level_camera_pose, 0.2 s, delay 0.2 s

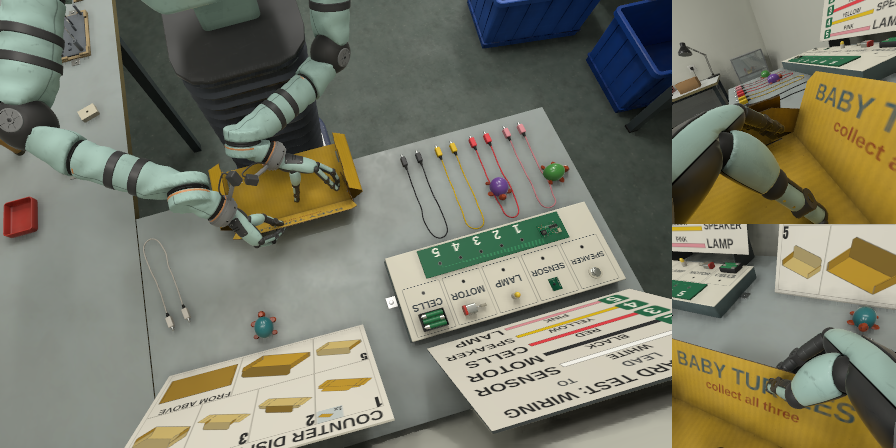R -166 781 269, 62 68 39, 27 28 -92, 0, tips 15 36 103, 17 45 105, 3 42 105. L -93 825 365, 28 85 -44, -95 21 -21, 81, tips 13 11 103, 17 -88 105, 3 -90 105. Base. Camera 853, -5 94 33, 100 6 0
R458695317562568539527528408000t500500500i500500500m500500500 L477706341528585456405521479081t500500500i500500500m500500500 B500500500

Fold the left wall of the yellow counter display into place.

R459695317562568539527528408000t504535476i498474484m502485491 L484706343528585456405521478081i500498500m501500500
